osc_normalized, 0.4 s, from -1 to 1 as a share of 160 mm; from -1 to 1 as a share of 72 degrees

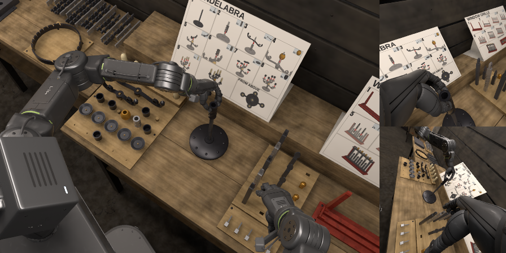R 471 -226 324, 0 0 -100, 44 90 0, 81, tips 13 -10 103, 18 89 104, 3 89 105, -11 90 102, -24 88 86. L 585 115 251, 6 -42 -91, -99 -15 0, 18, tips 12 -23 104, 19 -54 105, 5 -54 105, -8 -36 47, -18 -36 43. Base. Camera 188 -290 1190, 28 37 -89, 80 -59 1

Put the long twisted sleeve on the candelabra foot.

[-0.002, 0.001, 0.001, 0.000, 0.000, 0.000, -1.00, 0.000, 0.000, 0.000, 0.000, 0.000, 0.000, 0.000, 0.000, 0.000, 0.000, 0.000, 0.000, 0.000, 0.000, 0.000, 0.001, -0.005, -0.036, 0.000, 0.000, 0.000, 0.94, 0.000, 0.000, 0.000, 0.000, 0.000, 0.000, 0.000, 0.000, 0.000, 0.000, 0.000, 0.000, 0.000, 0.000, 0.000, 0.000, 0.000, 0.000]
